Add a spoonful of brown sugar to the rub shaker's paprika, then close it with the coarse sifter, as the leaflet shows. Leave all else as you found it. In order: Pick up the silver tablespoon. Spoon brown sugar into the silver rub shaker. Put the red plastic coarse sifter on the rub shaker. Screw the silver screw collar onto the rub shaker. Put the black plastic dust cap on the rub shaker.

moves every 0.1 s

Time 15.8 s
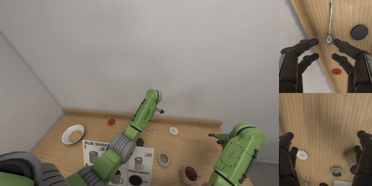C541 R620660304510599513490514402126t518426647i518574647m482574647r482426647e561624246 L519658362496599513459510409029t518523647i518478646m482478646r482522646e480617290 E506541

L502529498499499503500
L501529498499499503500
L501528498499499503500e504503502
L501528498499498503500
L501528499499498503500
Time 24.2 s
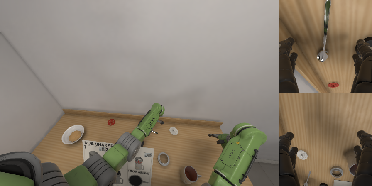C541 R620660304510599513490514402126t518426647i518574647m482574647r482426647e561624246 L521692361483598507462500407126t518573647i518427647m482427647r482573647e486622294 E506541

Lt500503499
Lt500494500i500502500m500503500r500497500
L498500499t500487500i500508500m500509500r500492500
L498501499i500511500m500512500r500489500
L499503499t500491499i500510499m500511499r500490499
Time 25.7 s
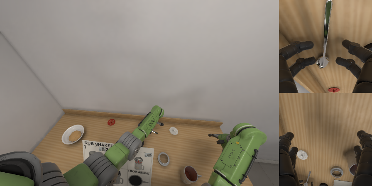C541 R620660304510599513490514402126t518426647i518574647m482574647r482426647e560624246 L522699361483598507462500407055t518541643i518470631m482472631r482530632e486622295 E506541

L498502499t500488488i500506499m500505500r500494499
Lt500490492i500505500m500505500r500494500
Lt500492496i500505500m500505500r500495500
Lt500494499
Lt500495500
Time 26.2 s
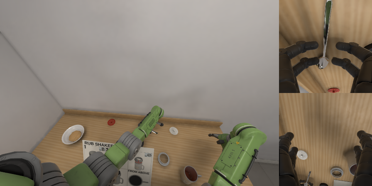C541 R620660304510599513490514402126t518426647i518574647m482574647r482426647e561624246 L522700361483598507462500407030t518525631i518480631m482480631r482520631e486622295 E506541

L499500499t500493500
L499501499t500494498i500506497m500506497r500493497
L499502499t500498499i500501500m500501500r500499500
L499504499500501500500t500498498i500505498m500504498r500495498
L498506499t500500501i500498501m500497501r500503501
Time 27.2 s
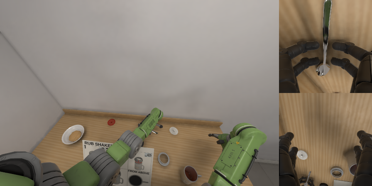C541 R620660304510599513490514402126t518426647i518574647m482574647r482426647e561624246 L521706361483598507459499409022t518519631i518481630m482481630r482519630e487622296 E506541

L498507499501501500500
L498505499501501500500
L498503499
hold
hold
L499499499
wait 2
Lt500495499i500503500m500503500r500497500
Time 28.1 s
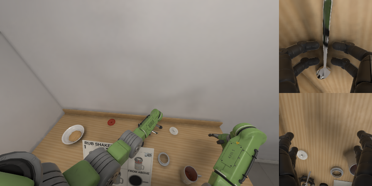C541 R620660304510599513490514402126t518426647i518574647m482574647r482426647e561624246 L521709362483598507458500409022t518519631i518481630m482481630r482519630e487622297 E506541

Lt500494499i500505500m500504500r500495500
Lt500494500m500504500
Li500505500m500504500r500495500
Lt500498500i500505500m500504500r500495500
Lt500498500i500505500m500504500r500495500
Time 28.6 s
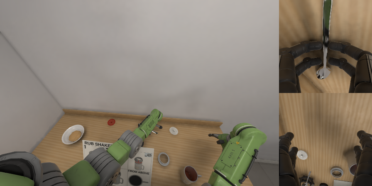C541 R620660304510599513490514402126t518426647i518574647m482574647r482426647e561624246 L521709362483598507458500409009t518513631i518487630m482486630r482513631e487622297 E506541

Lt500497500i500505500m500504500r500495500
Lt500497500i500502500m500504500r500495500
Lt500502500i500499500m500504501r500495500
Lm500504501r500501500
Lt500499499i500504498m500501499r500498499
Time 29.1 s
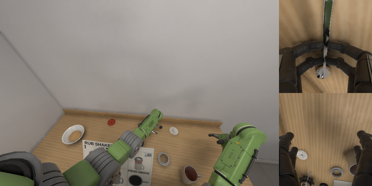C541 R620660304510599513490514402126t518426647i518574647m482574647r482426647e561624246 L521708362483598507458500409008t518513631i518488631m482490631r482509631e487622297 E506541

Lt500495498i500507497m500504497r500495497
Li500507497r500493497
hold
Lr500495497
hold
hold
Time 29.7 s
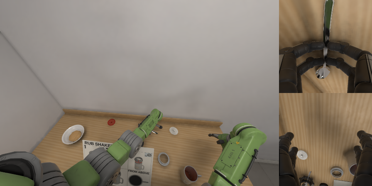C541 R620660304510599513490514402126t518426647i518574647m482574647r482426647e561624246 L521708362483598507458500409004t518510630i518490630m482491630r482508631e487622297 E506541

L498498499
L498496499
L499493500
L499491500
L499490499
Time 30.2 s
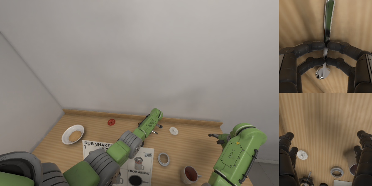C541 R620660304510599513490514402126t518426647i518574647m482574647r482426647e561624245 L521706362483598507458500409003t518510631i518491630m482491630r482508631e487622296 E506541

L499490498
L500489499
L499489498
L499489498
L498490498
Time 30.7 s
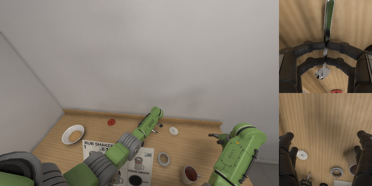C541 R620660304510599513490514402126t518426647i518574647m482574647r482426647e561624246 L521701361483598508458500409003t518510631i518491630m482491630r482508631e486623294 E506541

L499490499
L499490499
L499490499
L498492499
L499495499
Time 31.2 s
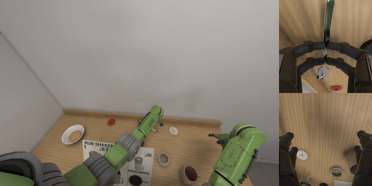C541 R620660304510599513490514402126t518426647i518574647m482574647r482426647e561624246 L521697361483598508458500409003t518510631i518491630m482491630r482508631e485623294 E506541

hold
hold
hold
Lt500496497i500504498m500503499
L499498499
L499497499
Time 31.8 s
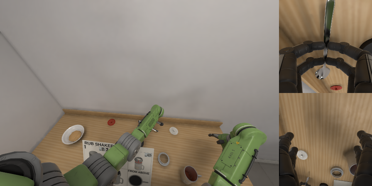C541 R620660304510599513490514402126t518426647i518574647m482574647r482426647e561624246 L521696361483598507458500409003t518510630i518492630m482491630r482508631e486623294 E506541

L498496499
L498497499
L498497499
L499497500
hold
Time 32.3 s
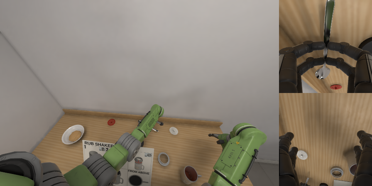C541 R620660304510599513490514402126t518426647i518574647m482574647r482426647e561624246 L521695361483598507458500409003t518510630i518492630m482491630r482508631e485623294 E506541

hold
hold
Re502504502 L498499498500501500500e499507500
L496497498499501500500
L493491497499501500500
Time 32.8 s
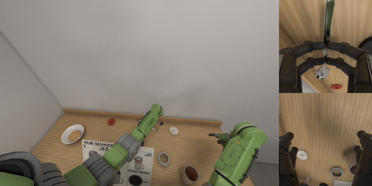C541 R620659304510599513490514402126t518426647i518574647m482574647r482426647e561623246 L520694361483598507458499409003t518510630i518492630m482491630r482508631e485623293 E506541

L491483498499502500500
L487479496498503501500
L485474495497503501500
L482470495496503501500
L479469495496504501500i500503499m500502499
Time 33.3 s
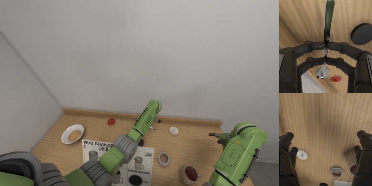C541 R620659304510599513490514402126t518426647i518574647m482574647r482426647e561623246 L514682360483598504453496412003t518510630i518492630m482491630r482508631e481623292 E506541

L477470496496504501500
L476472495496504501500
L474474495496504501500
L473476496496505502500
L471479497497505502500
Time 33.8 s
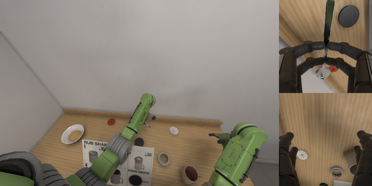C541 R620659304510599513490514402126t518426647i518574647m482574647r482426647e561623246 L502668358482598500446491416003t518510630i518491630m482491630r482507630e475619290 E506541

L470482498497505502500e488486498
L467486498497506502500
L465488498497506502500
L463492497497506501500
L462491498497506501500
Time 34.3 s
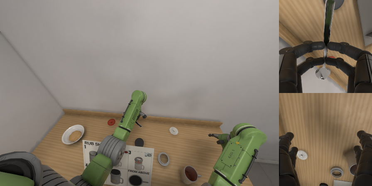C541 R620660304510599513490514402126t518426647i518574647m482574647r482426647e561624246 L486663357480598498438486423003t518510630i518491630m482491630r482507630e468616288 E506541

L460494497497506502500
L459496496498506502500
L459498495498506501500
L458499496498507501500e485496493
L458500496498507501500
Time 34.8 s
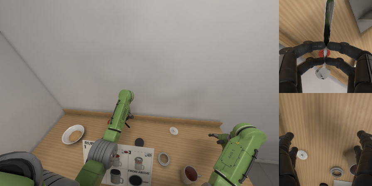C541 R620660304510599513490514402126t518426647i518574647m482574647r482426647e561624246 L468661356479598496431482430003t518510630i518491630m482491630r482507630e460615284 E506541

L458500495498507501500
L458499495497507500500
L457499495497507500500
L456499496497508500500
L456500495498508500500
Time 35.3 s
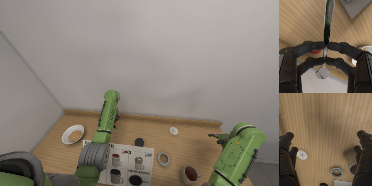C541 R620660304510599513490514402126t518426647i518574647m482574647r482426647e561624246 L444661354479598494421480442003t518510630i518491630m482491630r482507630e452614281 E506541

L456499495497508499500
L458499494497508499500
L458498494497508499500
L458500492496508499500e486493501
L459500492496508499500
